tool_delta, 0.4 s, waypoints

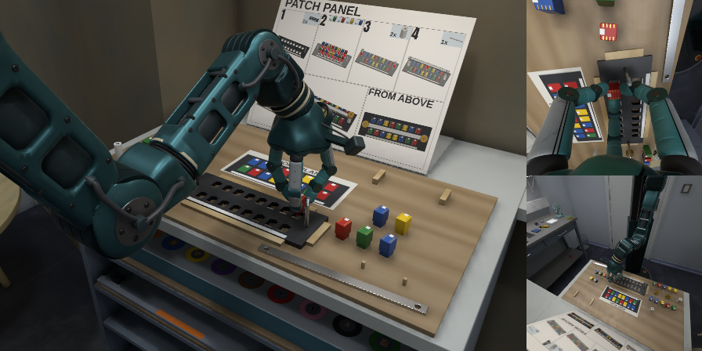R 54 413 633, 0 100 0, -94 0 -34, 15, tips 0 -18 152, 15 9 151, -10 6 149. Base. Camera 464, 0 51 86, 100 0 0

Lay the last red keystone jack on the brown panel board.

R507477452500500500485t500510495i490491493m504497498 B500500500
